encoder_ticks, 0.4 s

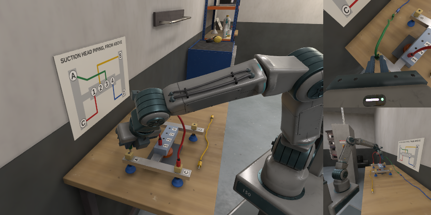R joints -12 27 -43 86 -16 59 82, 552 -288 138, -2 -57 -82, -98 16 -9, 14. Torso joints 387. Base. Camera 776 163 525, -54 -71 -46, -80 60 0
1911,2355,1563,3030,1863,2724,2984,14,387,0,0,2048

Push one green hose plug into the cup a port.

1895,2369,1549,3066,1793,2670,2961,0,387,0,0,2048
